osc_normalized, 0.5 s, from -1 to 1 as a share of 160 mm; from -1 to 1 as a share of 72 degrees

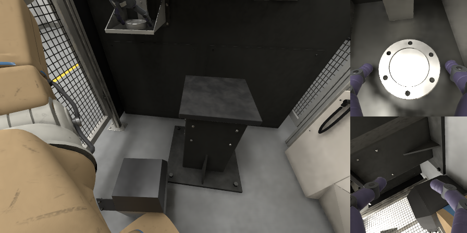R 435 -80 251, 36 90 -23, -50 -2 -87, 66, tips 0 -42 146, 0 41 146. L 491 735 730, 52 44 -73, 64 -77 -1, 109, tips 0 63 146, 0 -63 147. Head 53 44. Camera 197 67 866, 43 57 -70, 80 -60 0

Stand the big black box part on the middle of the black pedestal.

[0.012, 0.000, 0.094, 0.000, -0.004, 0.000, -0.05, 0.000, 0.000, 0.000, 0.000, 0.000, 0.000, -0.008, 0.001, 0.092, 0.001, -0.009, 0.000, -0.72, 0.000, 0.000, 0.000, 0.000, 0.000, 0.000, 0.000, 0.000]
